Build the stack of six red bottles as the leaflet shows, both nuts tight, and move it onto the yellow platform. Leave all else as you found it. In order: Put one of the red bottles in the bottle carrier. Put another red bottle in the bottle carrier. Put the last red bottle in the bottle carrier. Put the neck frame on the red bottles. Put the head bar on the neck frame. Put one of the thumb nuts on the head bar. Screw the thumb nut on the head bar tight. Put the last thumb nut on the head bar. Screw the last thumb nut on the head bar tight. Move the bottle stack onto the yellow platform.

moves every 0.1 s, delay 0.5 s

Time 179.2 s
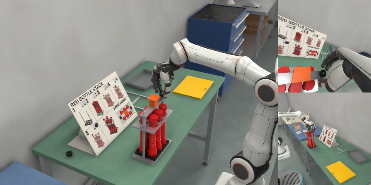C530 R530689582502600499449501586040t522535676i534597678m509598678r486557594l470556582e614627476

R500499500499469501500
R500500500499467501500
R501500500499465501500
R501500500499462500500
R501500501499459500500
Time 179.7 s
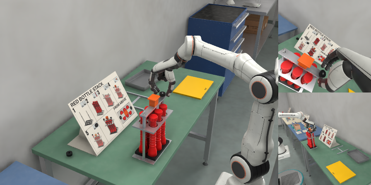C530 R530689582501600500412501548040t522535676i534597678m509598678r486557594l470556584e611627479

R500501501498458500500
R500502500498458499500
R500503500498463499500
R500503500498470499500
R500503500498479499500
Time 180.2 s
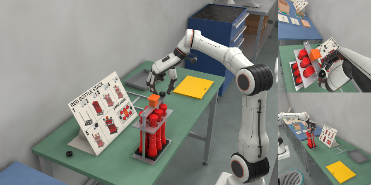C530 R530689582500600502401500483040t522535676i534597678m509598678r486557594l470556584e604628495

hold
hold
R501499499499500499500
hold
hold
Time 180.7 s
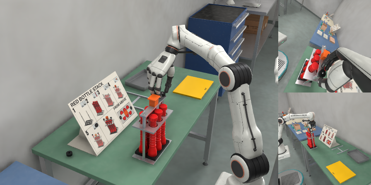C530 R530690583499600501433500426040t522535676i534597678m509598678r486557594l470556584e594636516

R502499499500501500500t500505500i500495500m500495500
R502498499500502500500t500510500i500490500m500489500
R502498499500503500500t500511500i500488500m500487500
R501499499500505500500i500493500m500498500
R500499498500509500500t500506498i499499499m500499498r500500499l500500499
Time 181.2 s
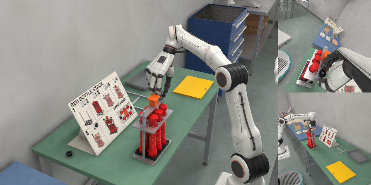C530 R529690583500600500436500423040t522535676i534597678m509598678r486557594l470556584e592638519

R500499498500514500500t502518494i498494497m500495496r500500496l501500497
R501499498501522500500t504528489i498489495m499488494l501501496
R500499498501530501500t504528490r500500496
R500498498501536501500t504528490i498485495m500487495r500500496l501501496
R500497498501539501500m500489496r500500496
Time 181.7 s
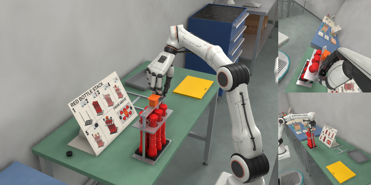C530 R530690583501600499431500427024t521543677i534588679m509588678r486557594l470556584e593637518

R499497497502540501500r500501496l500501497
R499497497502540501500r499501496l500501497
R500498497502538501500
R500498498502535501500i498487496r499501496l500501497
R499498498503532501500
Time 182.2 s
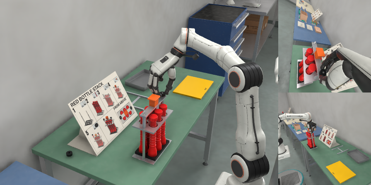C530 R530690583502600498404501472020t521545676i534587677m509586676r486557588l470557579e600631506

R499498498503530500500m500489496r500501497l500501497
R499498498502528500500i497487496r500502498
R499498498501527500500
R499498498501527500500
R499498498501528499500
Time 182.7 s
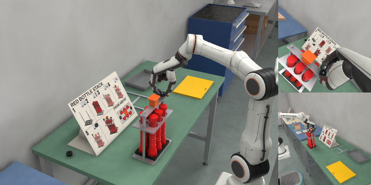C530 R530690583501600498409501541020t521545676i534587677m508586676r486558582l469559574e609627485

R499498498501528499500
R499498499501529499500
R499498499501530499500
R499498499500534499500
R499498499500538499500t506527491i497486495m500488495r499501499
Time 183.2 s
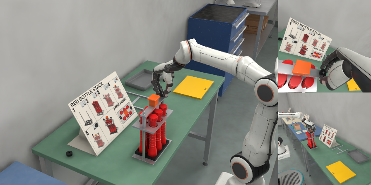C530 R530690582500600499442501581020t520546676i534587678m509586677r486560580l469559572e614627476

R499498499500540499500
R499498499500542499500
R499498500499542498500
R499498500499541498500
R499497500499541499500
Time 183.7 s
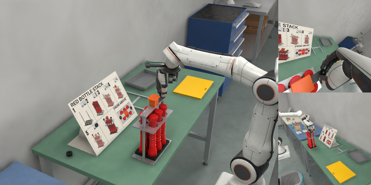C530 R530690582499600500498500600020t521546675i534588678m509586677r486560580l469559572e613627478

R500497500499541499500
R500498500499536499500t502527491i498484495r500501500
R500498500499528499500
R500498500499517500500
R500498500499507500500
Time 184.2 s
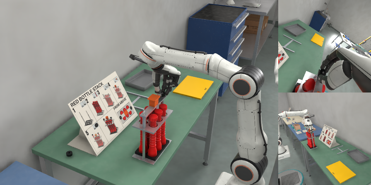C530 R530690582499600501569500572020t523546676i534588678m509586677r485560579l469559572e596628491

R501498500
hold
Rt501524492i497486495m499489495
R501498500500499500500t501511497i498494498m500495498
R501498500500497500500t500499500i500501500m501500500
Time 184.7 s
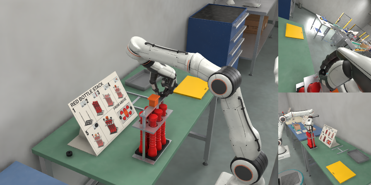C530 R530690582500600501596500528019t523546676i535588678m509586677r485561579l469559572e581635504

R501498500500494500500m501501500
R500499500500491500500t500499500i500501500m500502500
R500498500500483500500t500499500i500502500m500502500
R501496500500475501500t500497500i500504500m500504500
R502495500500467501500t499492500i500508500m500509500r500497504l501498505
R502495499501461501500i499506500m500509500r501495506l500498505
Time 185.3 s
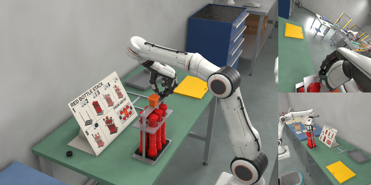C530 R530690582500600500595500530021t523545676i534589678m509587677r485561579l469559572e581635504

R501497498501458501500i499503500m500506500r500499507l501497508
R501498498501458501500m500501500r500499504l500499505
R501498499501458502500r500500503l500500504
R502498499500459502500r500500503l500500502
R502498499501460502500r500500503l501500502
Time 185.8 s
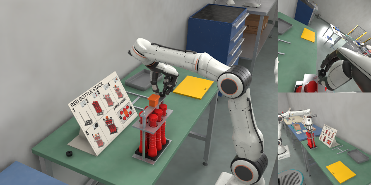C530 R530689582501600499577500563031t522541676i535594678m509593677r486560580l469559573e590631496

R502499499501463502500r500500503l501500502
R502499499501466502500r500500503l501500502
R502499500500469502500r500500503
R502499501500471502500l500499501
R501500501500472502500l500499501
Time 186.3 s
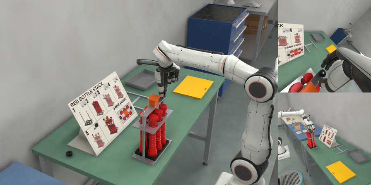C530 R530689582502600498508501600040t522536676i534597678m509598677r486557588l469557581e609627482

R501500500500473501500r500500501
R501499500500472501500
R501499500499472501500
R501500500499471501500
R501500500499470501500
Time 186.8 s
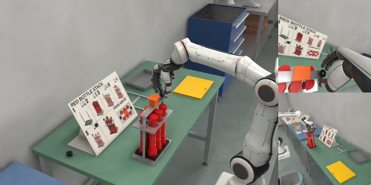C530 R530689582501600499446501584040t522536676i534597678m509598677r486557593l470556584e614627476

R501500500499468501500
R501499500498466501500
R501500500498463500500
R500500500498461500500
R500501500498459499500
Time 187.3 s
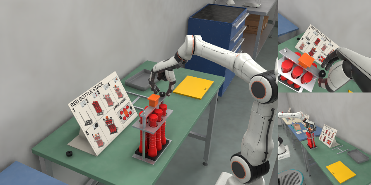C530 R530689582501600501411501545040t522536676i534597678m509598677r486557594l470555584e611627481

R501502500498459499500
R500503499497461499500
R500503499497468499500
R500503499497477498500
R500501499498488498500
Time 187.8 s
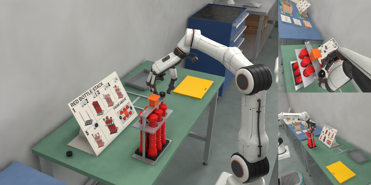C530 R530688582500600502402500480040t522536676i534597678m509598677r486557594l470555584e603629498

hold
hold
hold
hold
Rt500499500i500499500
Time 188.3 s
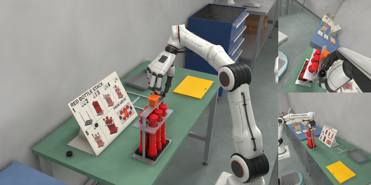C530 R530690582499600501432500427040t522536676i534597678m509598677r486557594l470555584e593636517

R502500499500501500500t500505500i500494500m500495500
R502501499500502500500t500511500i500488500m500489500
R502500499500503500500i500488500m500489500
R501499499500505500500t500510500i500494500m500490500
R500499499500509500500t500499500m500501500
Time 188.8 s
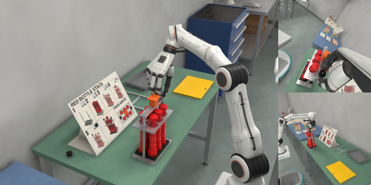C530 R530690582500600500437500423040t522536676i534597678m509598677r486557594l470555584e592638519

R501499499500515501500t501510497i499494498m500496498r500500498l501500499
R501500499500522501500t502522492i498489496m499490495r500500496l501501496
R501499498501529500500t504531489i497485495m499485494r500500496
R501499498501535500500i497486495m499486494r500500496l501501496
R501498498502540501500i497485495m499485494r500500496l501501496
